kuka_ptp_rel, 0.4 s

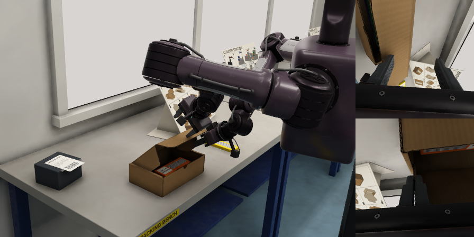R joints 89 48 -130 124 -27 -75 149, 478 -200 118, 79 -17 -59, 23 97 2, 2. L joints 102 21 -112 116 -40 -36 66, 487 -84 229, 59 -44 -68, 70 -14 70, 67. Torso joints 840. Base. Camera -32 1074 737, 40 -85 -36, -90 -44 4

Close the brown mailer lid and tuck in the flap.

R: PTP_REL {A1 -11.67, A2 8.28, A3 20.16, A4 3.58, A5 -18.25, A6 4.00, A7 2.69}
R: GRIP(18.8)
L: PTP_REL {A1 -1.03, A2 -0.49, A3 -1.07, A4 -0.58, A5 1.61, A6 -0.91, A7 -1.36}
SET_base({forward 0.1, left 0.2, turn_left -0.04})
